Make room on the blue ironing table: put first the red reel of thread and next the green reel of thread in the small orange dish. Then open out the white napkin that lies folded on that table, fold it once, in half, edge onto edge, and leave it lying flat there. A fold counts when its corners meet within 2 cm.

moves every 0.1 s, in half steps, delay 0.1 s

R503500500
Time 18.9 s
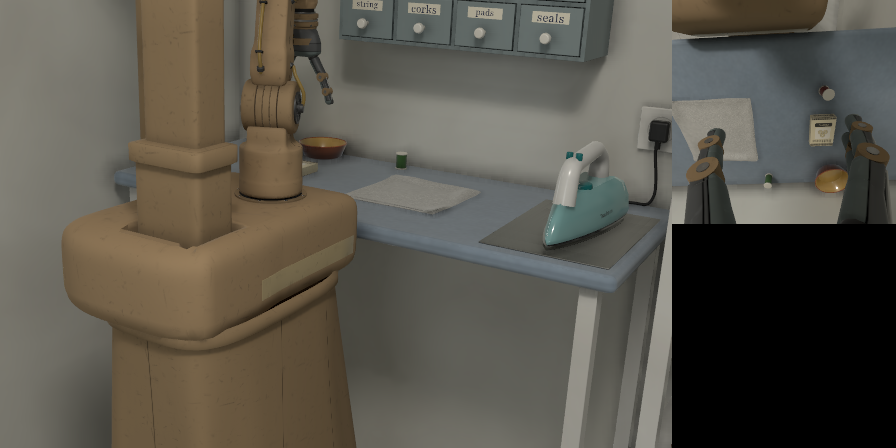C518 R489574678500600500415500553106t500437622i510562623m490562623e481513625

R503506500
R503518500e500518500
R503534500e500536500
R503548500e500544500
R501552501e500542503
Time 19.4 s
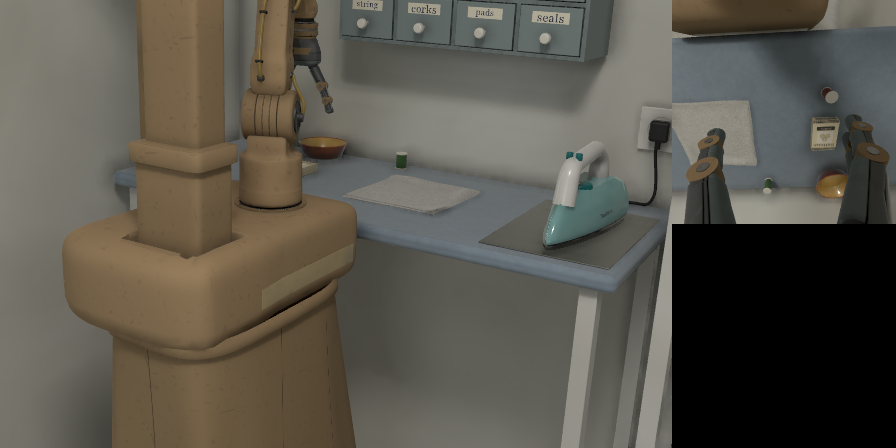C518 R489580677500600500415500553106t500437622i510562623m490562623e481516625

R501544501e499540501
R503538500e500540500
R503538500e500540500
R503530500e500540500
R503514500e500528500
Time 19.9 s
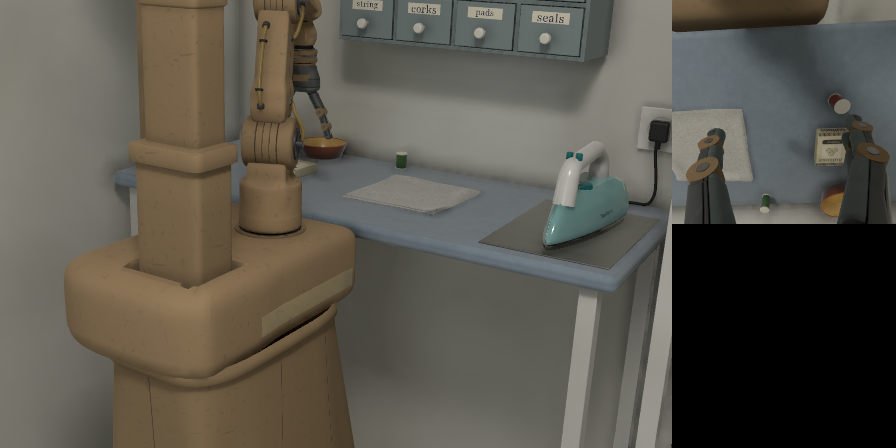C518 R489592678500600500415500553106t500437622i510562623m490562623e481528625

hold
hold
hold
hold
R493508496501514511500t500502500i500498500m500498500
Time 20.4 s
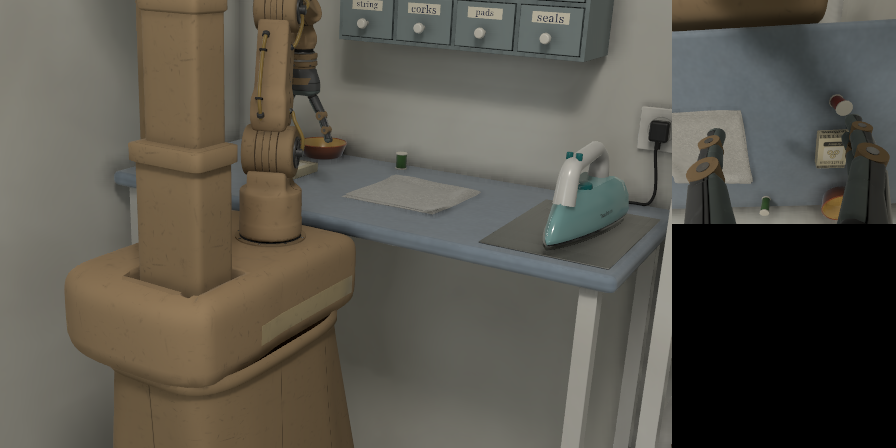C518 R489592678500600500415500553106t500437622i510562623m490562623e481531625

R481516494500530524500t500508500i500492500m500492500
R470518492498544536500t500512500i500488500m500488500
R463518494498554541500t500511500i500489500m500489500
R463512499497562543500t500509499i500490499m500490499
R466508505496566544500t500507500i500490500m500490500
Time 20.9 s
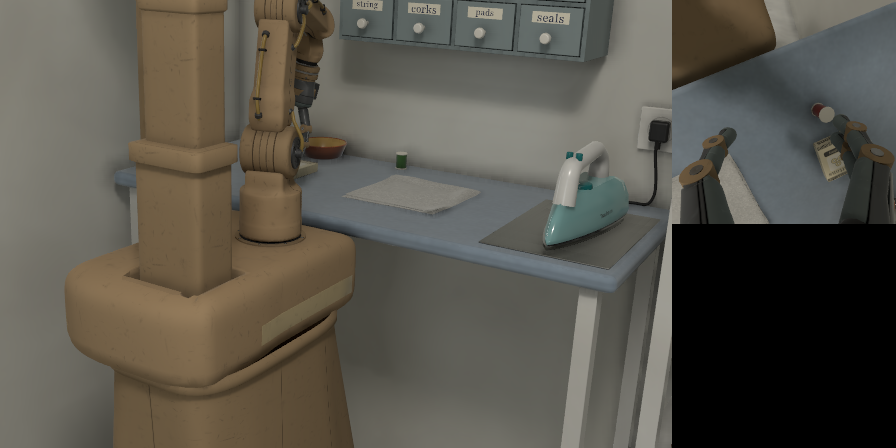C518 R481596676473596504443481580087t500448623i510550624m490550624e482531624

R471502512494566546500t500506500i500489500m500489500
R477498514493566544500t500506500i500488500m500488500
R486496519493566542500t500506500i500489500m500489500
R493492523493566542500t500507500i500490500m500490500
R502490525493566542500t500508500i500495500m500495500
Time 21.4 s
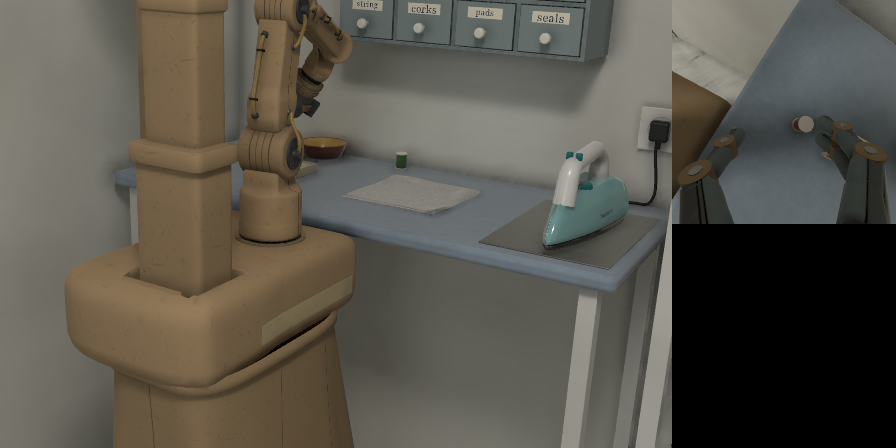C518 R473596681446580525511477597063t500457623i510535623m490535623e483531622

R509492526493566542500t500508500i500496500m500496500
R516502525491564540500t500509500
R520516523491558537500t500499500i500496500m500496500
R516536515496536523500t500511498i500488498m500488498
R507550504499514507500t500503500i500499500m500499500
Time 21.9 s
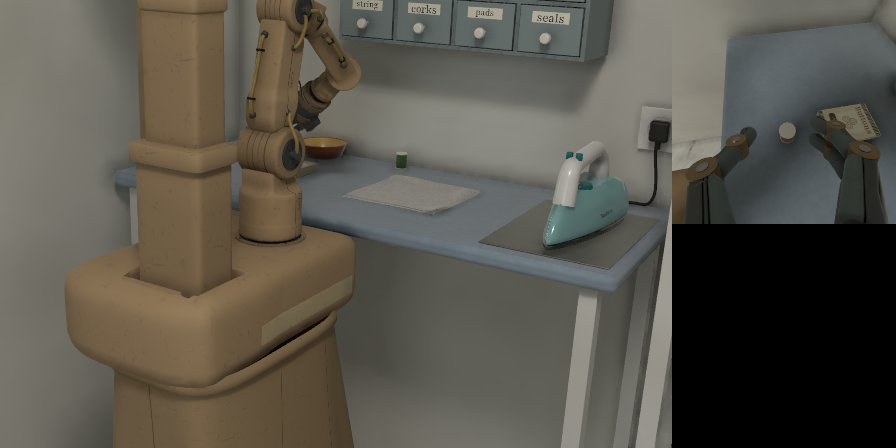C518 R476597688442562553567499574049t500466623i510529623m490529623e485531621

R503536500t500512498i500494499m500494499
Rt500499500i500505500m500505500
Ri500504500m500504500
hold
hold
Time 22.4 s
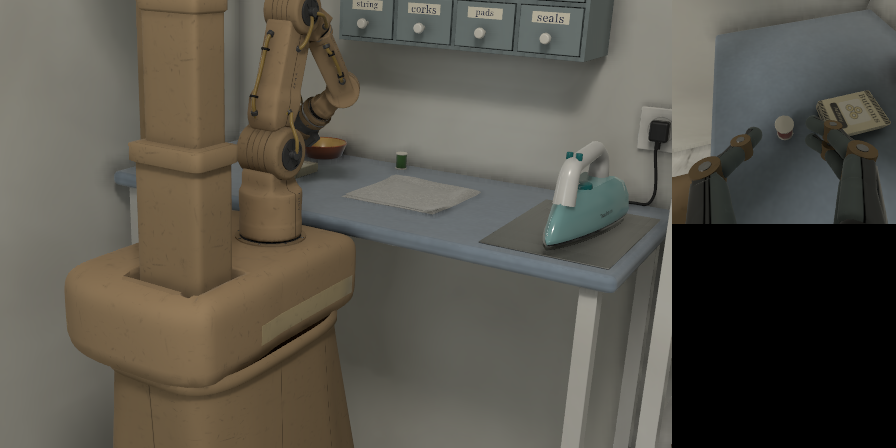C518 R476603688443561555569500572041t500471622i510527623m490527623e487531625

hold
hold
R504500501
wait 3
R496522504t500502500i500499500m500499500
R491542510t500507499i500495499m500495499
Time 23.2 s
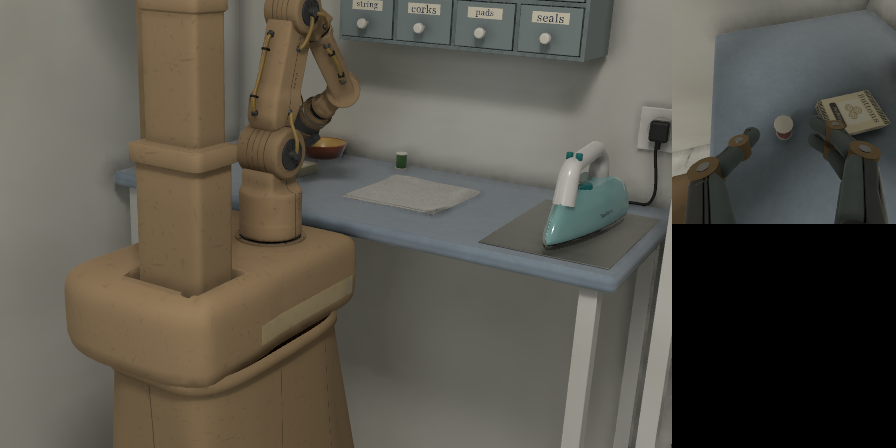C518 R476603688443562555569500572044t500470622i510529623m490529623e487531625

R488546513t500502500i500498500m500498500
R487542515t500499500i500500501m500500501
R487534515t500497501
R485526514i500501500m500501500
R492514509
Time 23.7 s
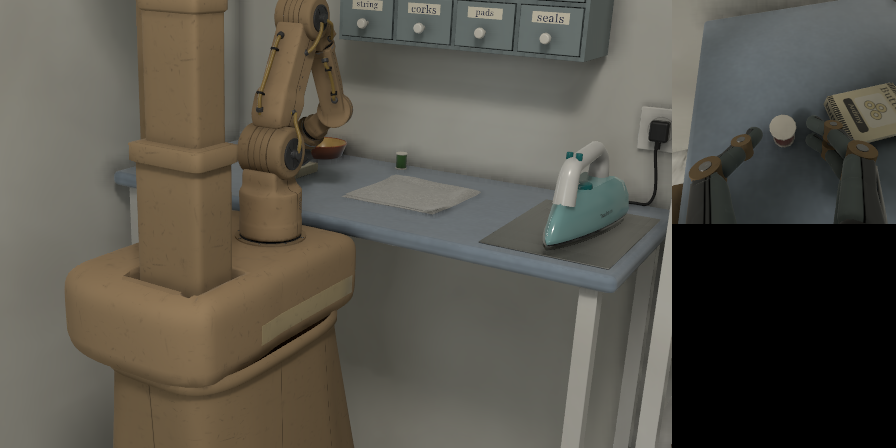C518 R473614692443561554569500572041t500472622i510528623m490528623e491535634

hold
hold
Rt500503500i500498500m500498500
R500500500t500509500i500492500m500492500
Rt500512500i500488500m500488500
Rt500512500i500489500m500489500
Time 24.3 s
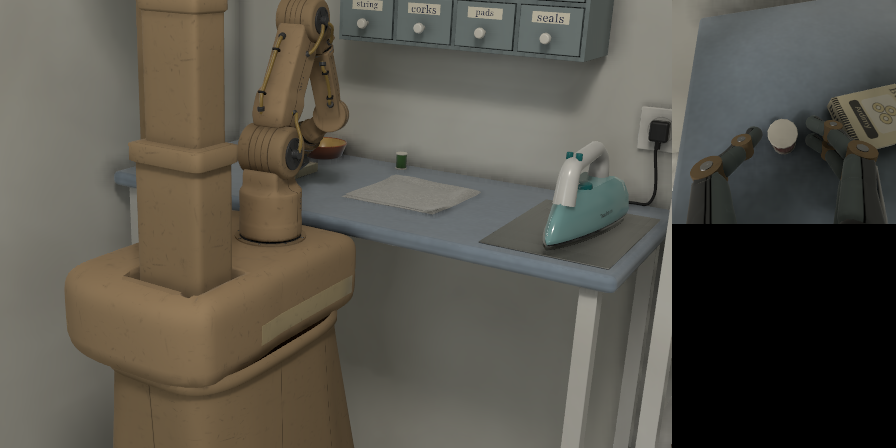C518 R471616693443562555569500572038t500474622i510526623m490526623e491536636

Rt500502499i500498500m500498500
Rt500504498i500498499m500497499
R503500500t500508497i500496499m500494498
Rt500511496i500493498m500491497
hold
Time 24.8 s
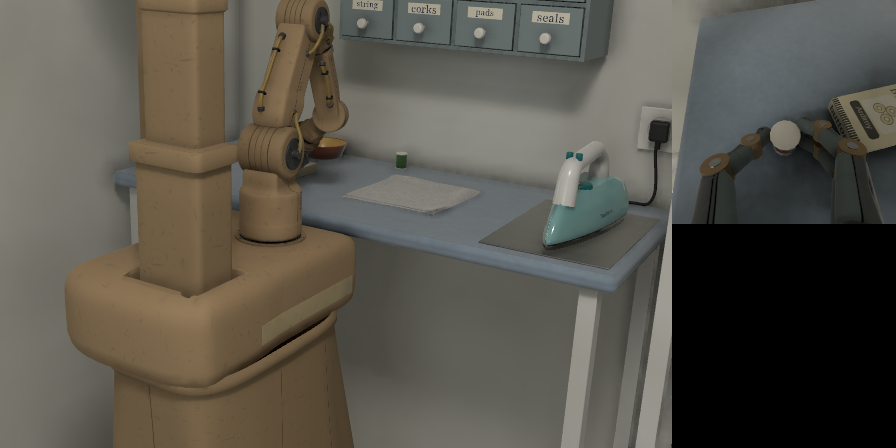C518 R471616693443562555569500572021t500483621i510517622m490519623e491536636

Rt500510497i500494498m500490497
Rt500506499i500497499m500492498
hold
hold
R503476503500500503500
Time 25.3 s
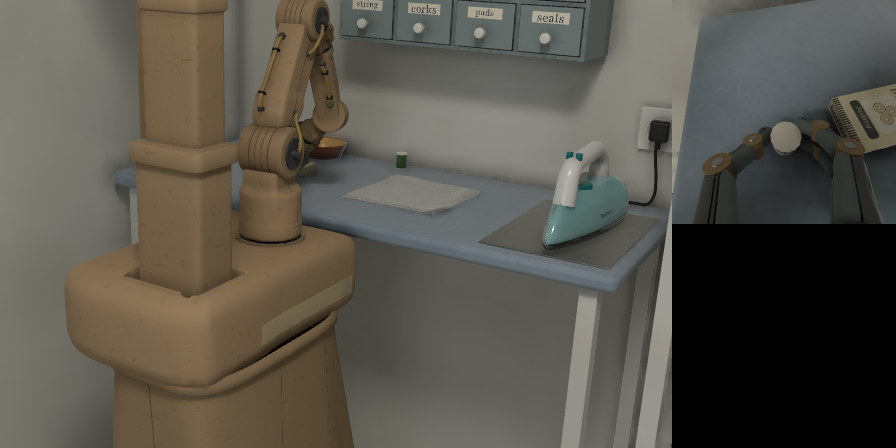C518 R471616693443562555569500572019t500484622i510515622m490518623e491536636

R503450505
R506434505499500499500
R509432508494502498500
R521456521486508495500
R535488539480514493500t500508497i500496499m500491498
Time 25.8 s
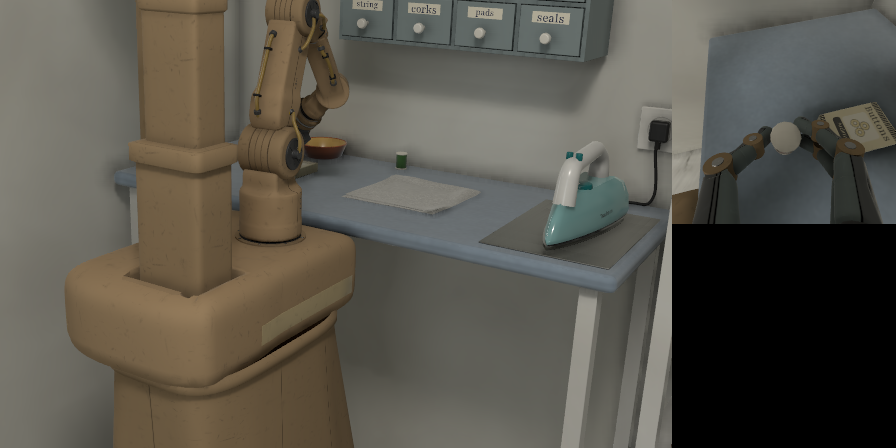C518 R472603694444563554570501572019t500484622i510515622m490518623e487532628

R544510555477520490500t500509496i500495498m500490497
R551520566478526489500t500510496
R553520573482530487500i500494498m500489496
R551516578489534485500m500489497
R550512582495536485500
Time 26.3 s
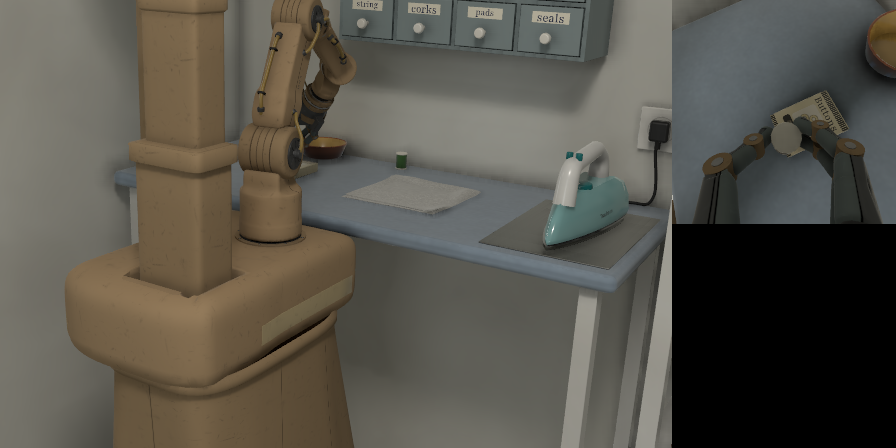C518 R484605709461578549582507556018t500484621i510515622m490518623e489536637

R548506585501536487500
R542500588506538490500
R538496590511538491500
R534490591517538493500
R528484592522538496500
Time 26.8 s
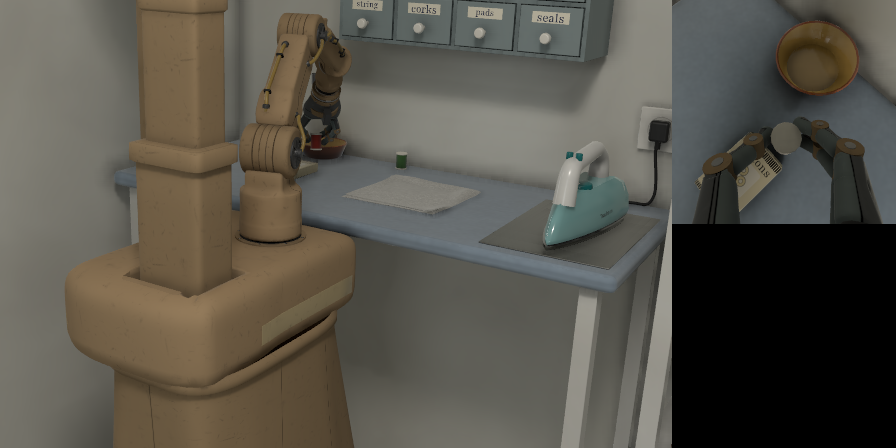C518 R496606733487581558597497526018t500484621i510515622m490518623e490545651

R520478590528534501500
R511474587531532504500
R503472581533528508500
R496478571533524508500
R497508546524516506500
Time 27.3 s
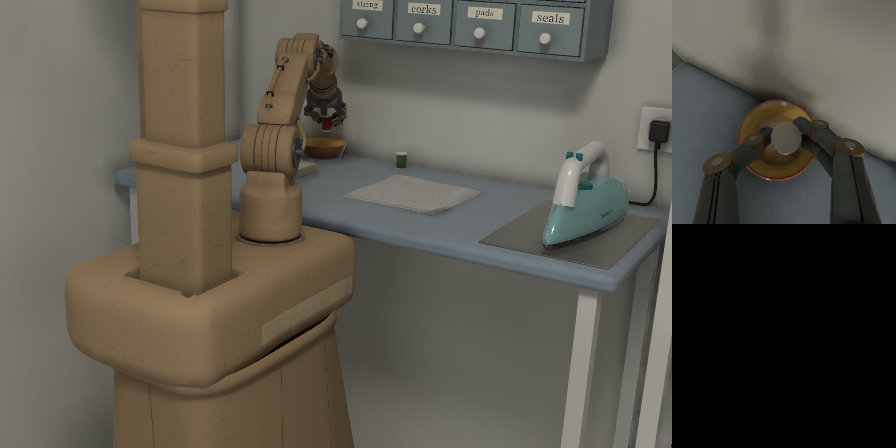C518 R501599757507565576600496494018t500484621i510515622m490518623e488557661

R498536520
R502532504504502501500t500508498i500495499m500490497
R503514500501500501500t500506498i500497499m500491497
R501502499
hold
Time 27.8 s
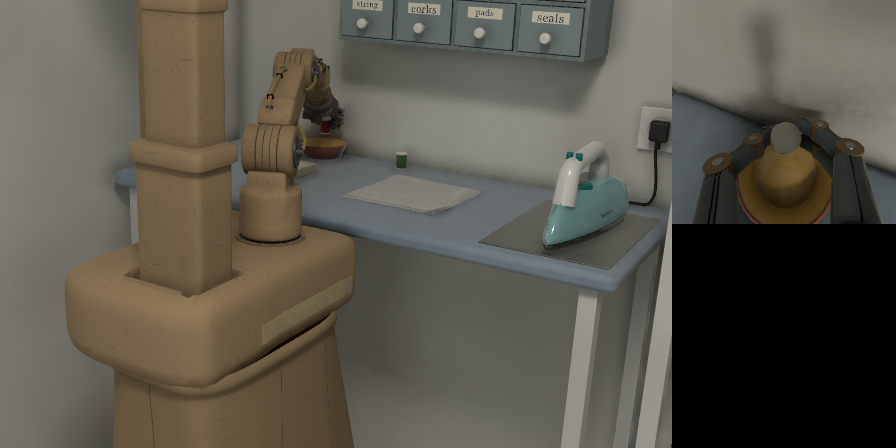C518 R500604763511556582599500487018t500484622i510515622m490518623e487562665

hold
hold
hold
R503500497
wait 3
R500516500
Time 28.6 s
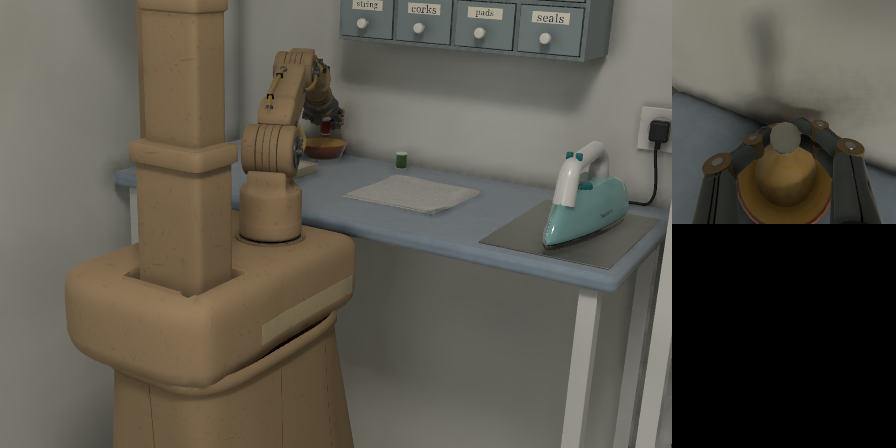C518 R500604763511556582599500487018t500483622i510515622m490518623e487562665

R499530501
R500532503
R501526501
R500524500
R501520499
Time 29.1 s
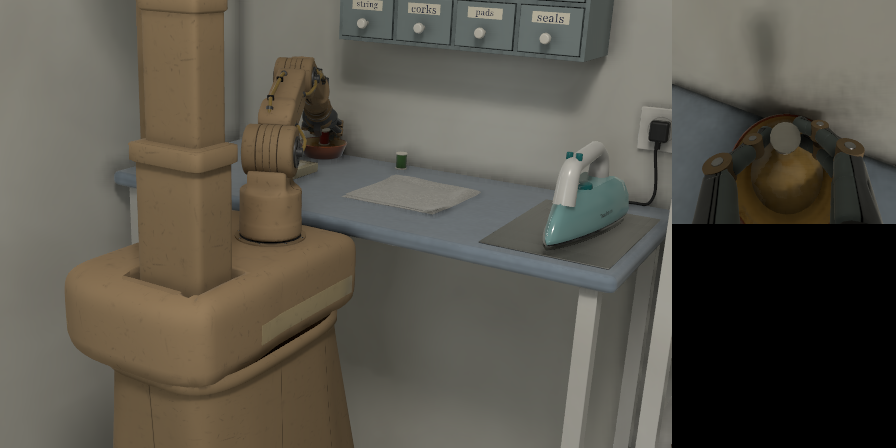C518 R500611764511556582599500487018t500483622i510515622m490518623e487565666

R501512499
hold
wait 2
Rt500503499i500499500m500496499
Rt500499500i500499500m500499500
Ri500501500m500501500
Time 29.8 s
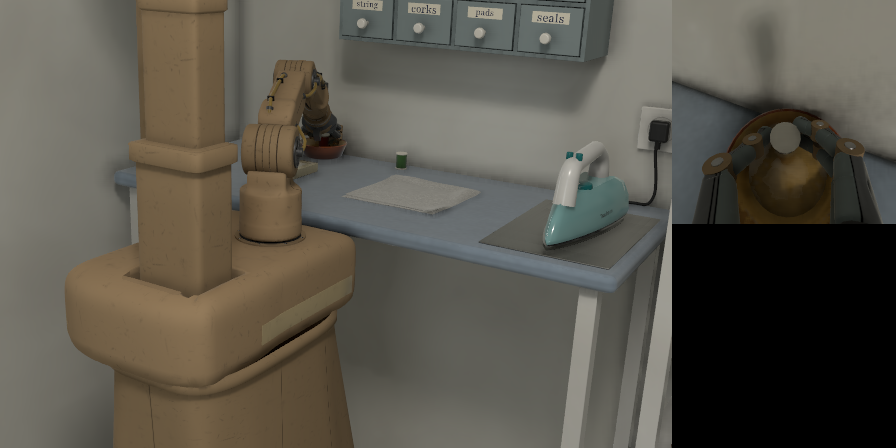C518 R499613764511556582599500487019t500483622i510515622m490518623e487566666

Rt500499500i500502500m500502500
Rt500498500i500503500m500503500
Rt500497500i500504500m500503500
Rt500495500i500505500m500503500
Ri500505501
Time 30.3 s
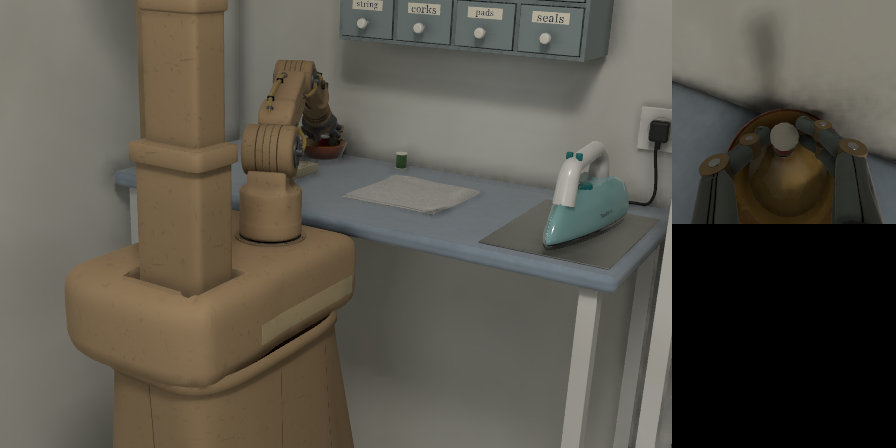C518 R499613764511556582599500487025t500480622i510518622m490521623e487566666

Rt500497500
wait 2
Ri500501500
R504486496
R504462490
R515450474497498500500
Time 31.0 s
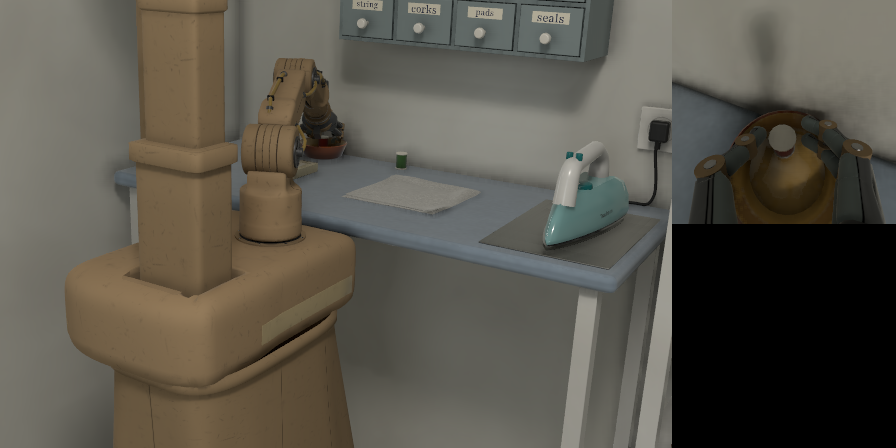C518 R500611763511556582599500487032t500476622i510523623m490523623e487565666

R540452452493498499500
R560470433492498501500
R571494424487498502500
R575508422487498502500
R576512426489498501500
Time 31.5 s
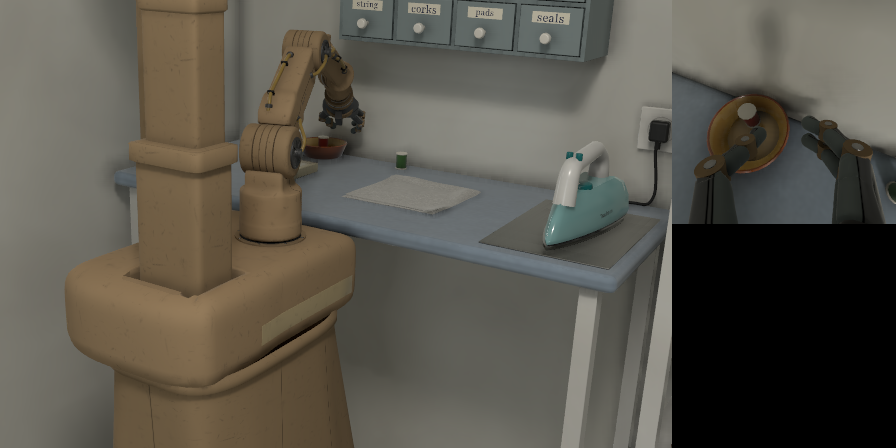C518 R512603748509562578599500489032t500476622i510523623m490523623e492551657

R575512433492500501500
R572510440493500502500
R570508445493502502500
R569506449494504500500
R564506455496504499500
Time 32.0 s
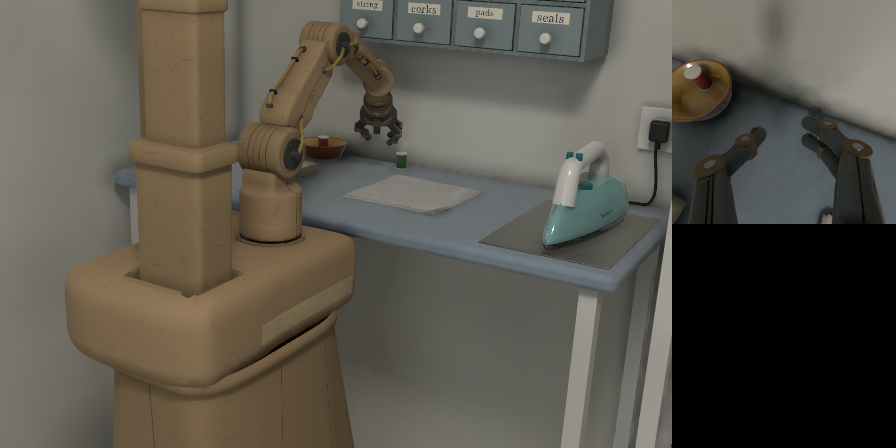C518 R532605731508567574599501489032t500476622i510523623m490523623e501547648

R553504461497504500500
R535504472
R516502488
hold
hold
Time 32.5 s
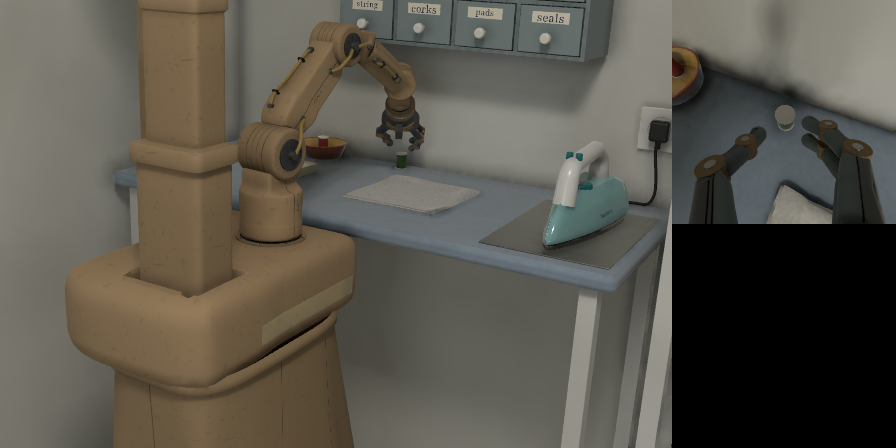C518 R541606724509568573599501487032t500476622i510523623m490523623e505547645

hold
hold
R505516510500502500500t500495500i500505500m500505500
R505530521
R506534524500502500500
R506530524
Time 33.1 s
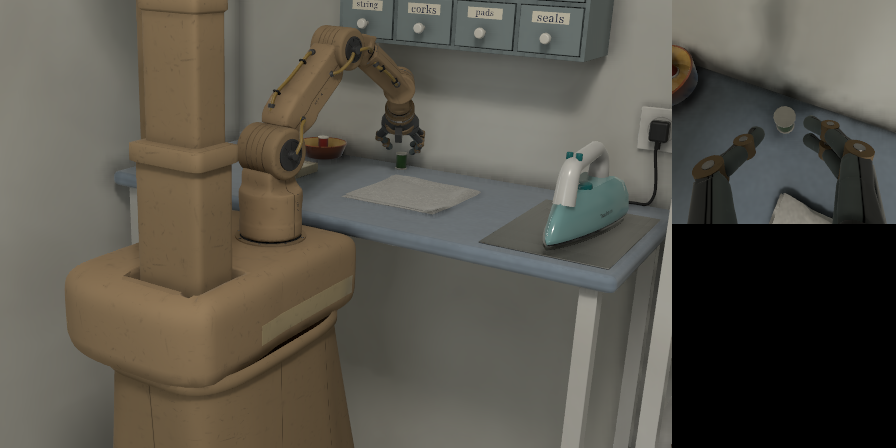C518 R542609727510568572599500486038t500473622i510526623m490526623e506549647

R506526524
R504522520
R503514511
hold
hold
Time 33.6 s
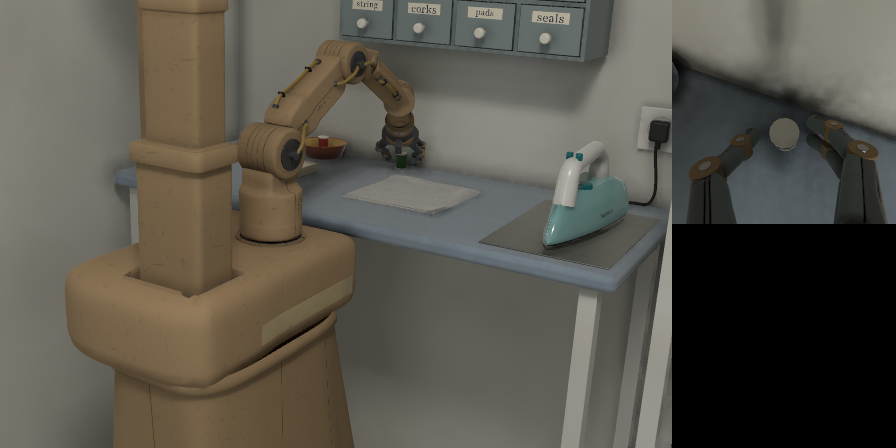C518 R543616732511568572599500485042t500471622i510528623m490528623e508555652

hold
Rt500505500i500494500m500494500
Rt500511500i500489500m500489500
Rt500512500i500488500m500488500
Rt500512500i500488500m500488500
Rt500504499i500497499m500497499
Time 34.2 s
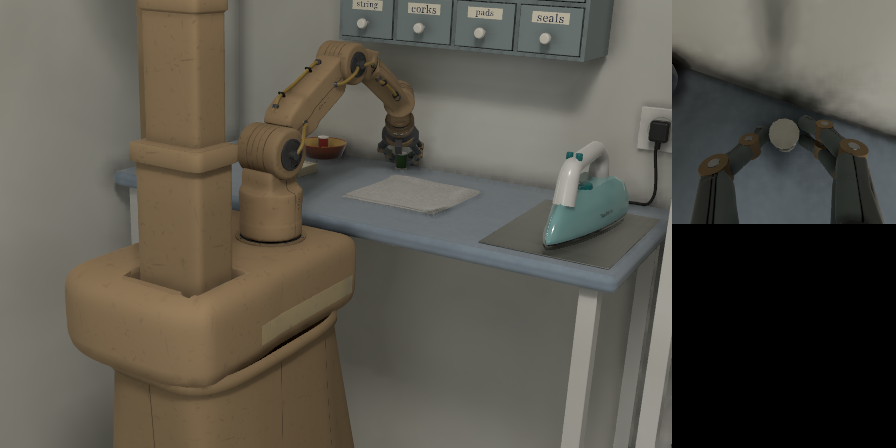C518 R543616732511568572599500485023t500481622i510518623m490518623e508555652

Rt500506497i500496498m500494498
Rt500511495i500494497m500491496
Rt500510496
Rt500511496i500493498m500490497
hold
hold
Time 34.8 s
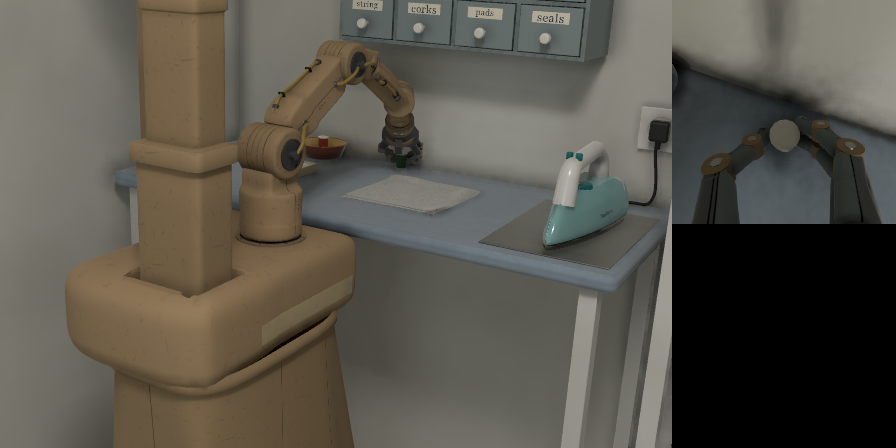C518 R543616732511568572599500485019t500483621i510515622m490517623e508555652

R491480492
R478460486
R454452494
R433454510500498500500
R419464527503496500500
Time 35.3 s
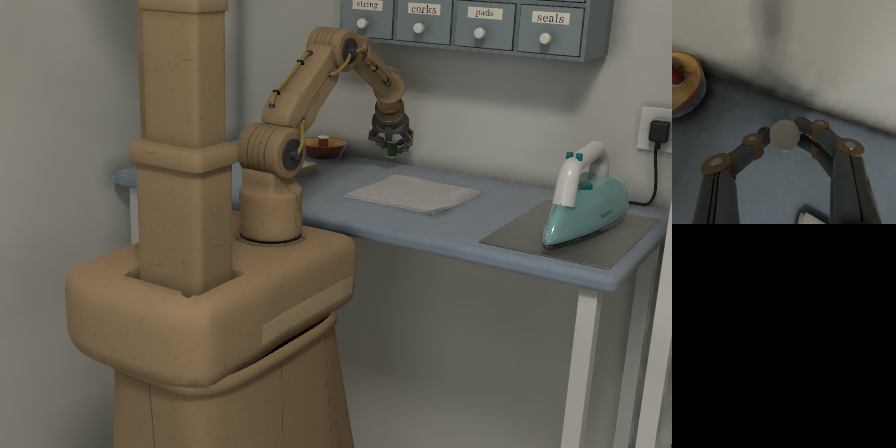C518 R535608731511568572599500485019t500483621i510516622m490517623e504549649

R416476538503496500500
R422486543501496501500
R429488547501496501500
R436492548
R441494549
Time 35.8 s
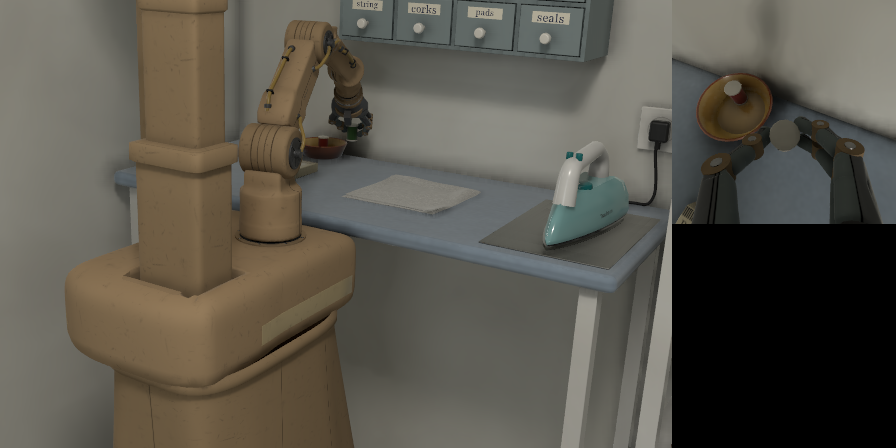C518 R513603742509567574599500488019t500483621i510515622m490517623e493547652

R442498550503500500500
R443498549
R450498538
R462498528503500503500
R480498517
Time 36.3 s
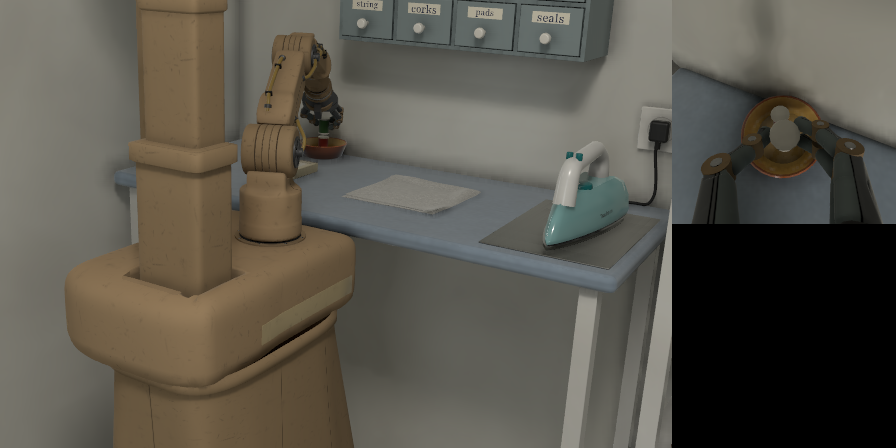C518 R498602755509566574599500488019t500483621i510515622m490517623e487554660

hold
hold
hold
R503520497
R501540496
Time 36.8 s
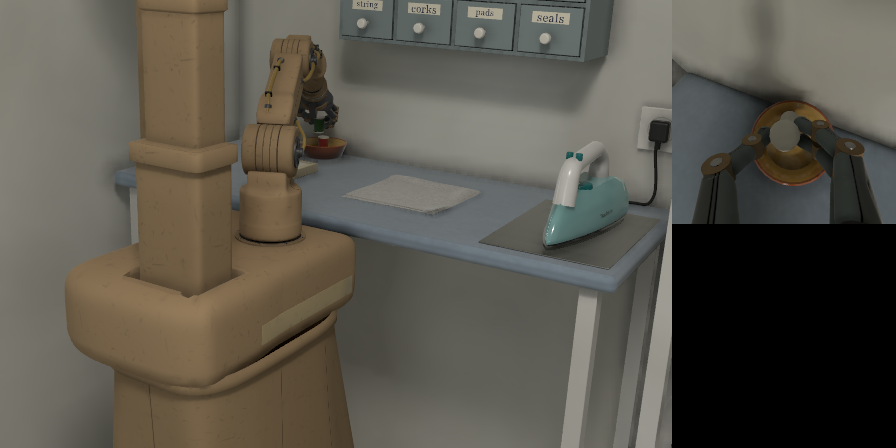C518 R496602756509566575599500488019t500483621i510515622m490517623e486556661

R500542497
R501534499
R501526499
R503524497
R503514497
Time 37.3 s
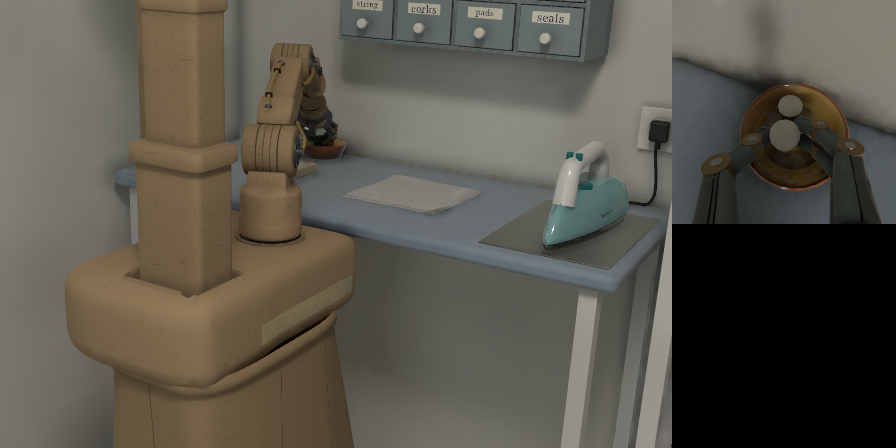C518 R496612756509566575599501488019t500483621i510515622m490517623e486558663

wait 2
Rt500507498i500495499m500492498
Rt500503499i500498499m500497499
Rt500499500i500501500m500501500
Rt500499500
Rt500498500i500502500m500502500
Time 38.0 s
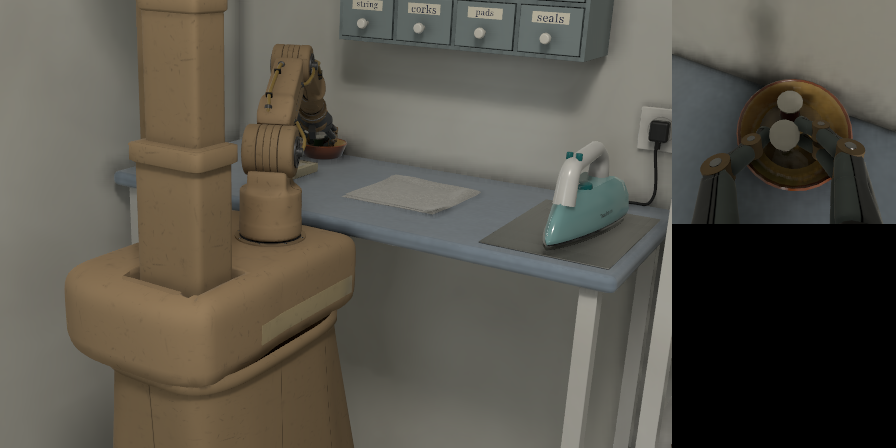C518 R496613756509566575599501488021t500482622i510516623m490518623e486558663

Rt500498500i500503500m500502500
Rt500496500i500504500m500504500
Ri500504500
Rt500497500i500504500
hold
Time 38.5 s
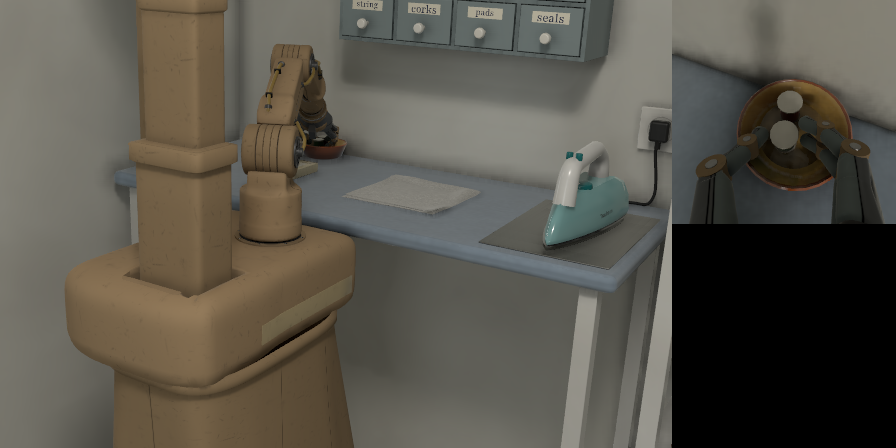C518 R496613756509566575599501488029t500478622i510521623m490522623e486558663

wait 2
R503498500
R503482500
R501464499t500499501
R501450499
R501446499t500499500
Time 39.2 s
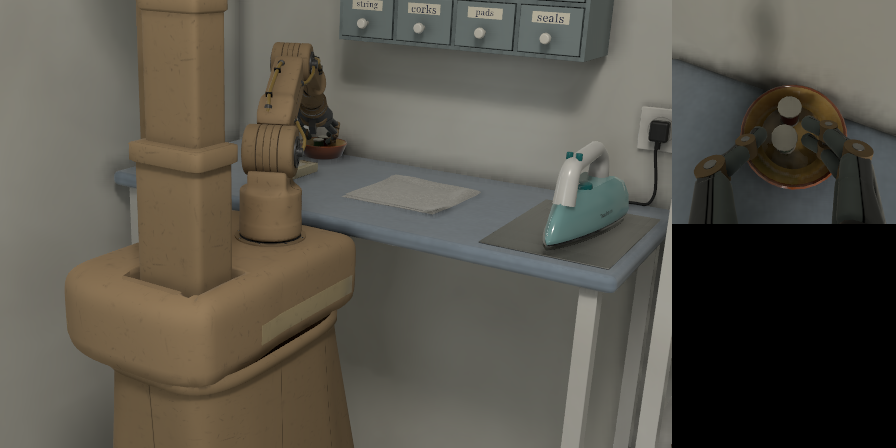C518 R496609756509566575599501488032t500477622i510523623m490523623e486557662

R503464500
hold
hold
hold
R505502473492502503500t500497500i500503500m500503500
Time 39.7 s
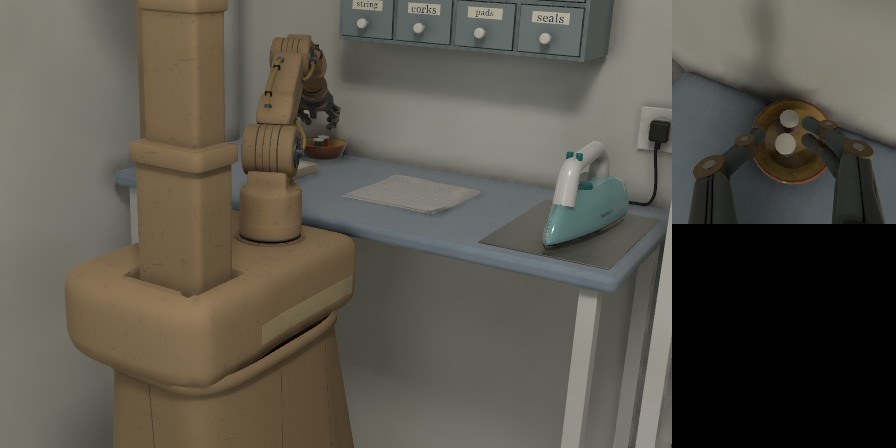C518 R497602756509566575599501488033t500476622i510523623m490523623e486555661

R514504443482504505500t500492500i500509500m500509500
R521504417474506509500t500486500i500514500m500514500
R525506397467510510500t500483500i500518500m500518500
R527508385461512511500t500481500i500519500m500519500
R527508382459512510500t500483500i500520500m500520499
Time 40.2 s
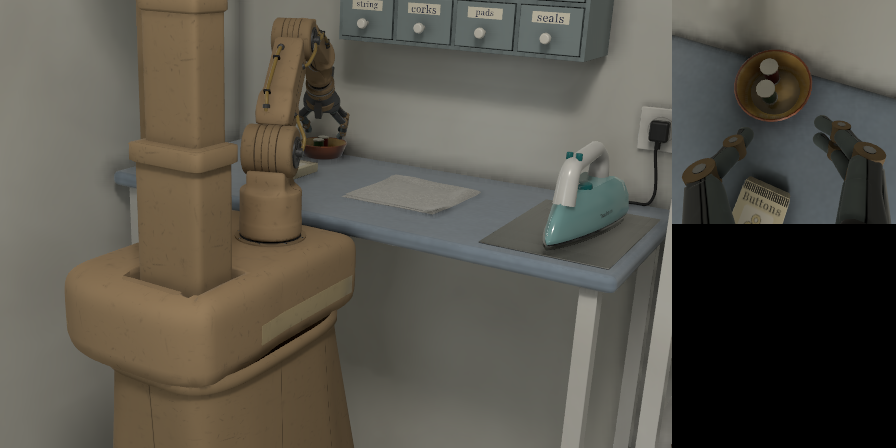C518 R501603736507580559598504482061t500461622i510537623m490537624e487546653

R527508379459514510500t500480500i500517501m500520500
R528510381459514510500t500484500i500513501m500517499
R531510381458514508500i500511500
R537510383458516508500t500495499
R550508389461518511500t500498500m500501500
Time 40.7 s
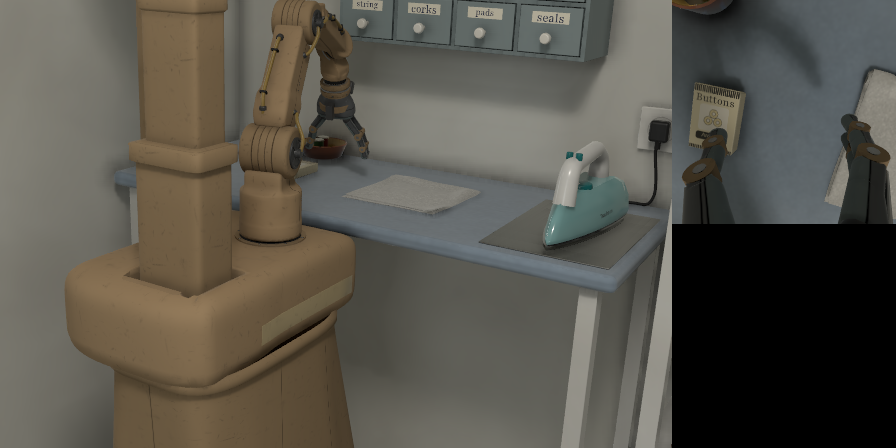C518 R508606703505596526595504468106t500438622i510561624m490562623e488537640

R563506396465520512500
R578504403468524515500
R588502413473526516500
R590504420477524514500
R583508424479522511500
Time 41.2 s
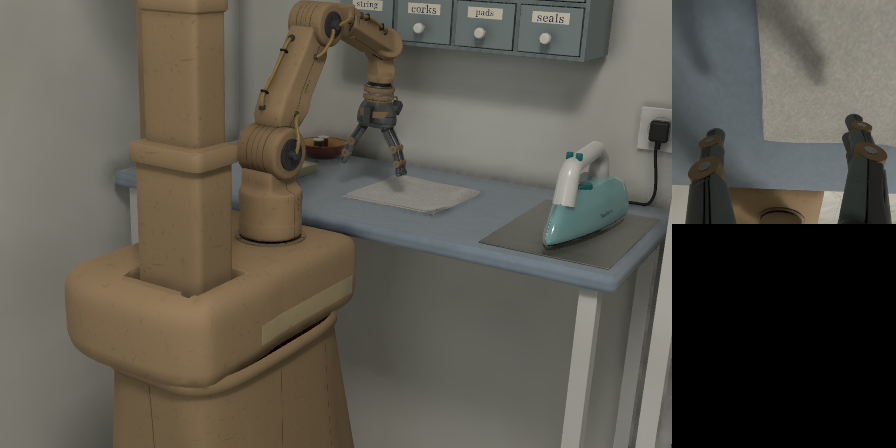C518 R527607676494600499585505448106t500436622i510563623m490563623e497537636

R561516437483514507500
R537522452
R518516473
R508506491499500499500
hold
